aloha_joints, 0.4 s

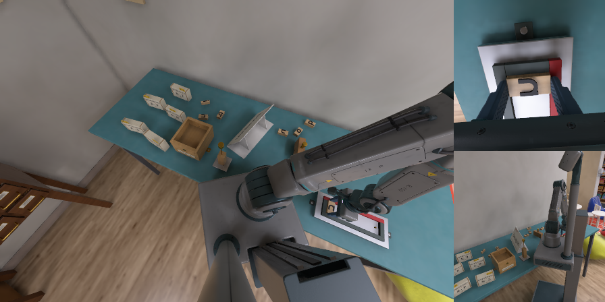R joints 90 34 -17 136 43 14 -20, -34 -331 43, 0 -1 -100, 80 -60 0, 55. Torso joints 615. Base. Head -12 63. Camera -15 137 746, 44 -9 -89, -21 -98 0
[1.578, 0.600, -0.299, 2.374, 0.750, 0.243, -0.350, 0.50, 0.615, 0.000, 0.000, 0.000, -0.211, 1.101]

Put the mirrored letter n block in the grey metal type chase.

[1.578, 0.605, -0.290, 2.381, 0.751, 0.237, -0.354, 0.69, 0.615, 0.000, 0.000, 0.000, -0.209, 1.098]
